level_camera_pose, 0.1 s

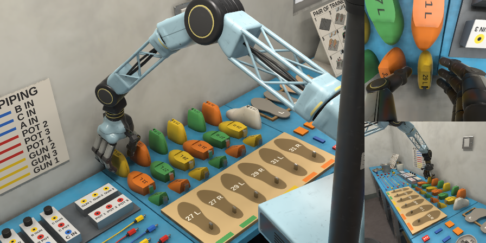R -305 1003 1417, -9 99 10, -76 0 -65, 64, tips 0 -45 176, 30 42 178, 0 42 178, -30 42 178. Camera 1067, -5 53 85, 100 9 0
R424751604491599510424500435064t500500500i500500500m500500500r500500500

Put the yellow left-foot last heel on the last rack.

R424753605491599510424500435064
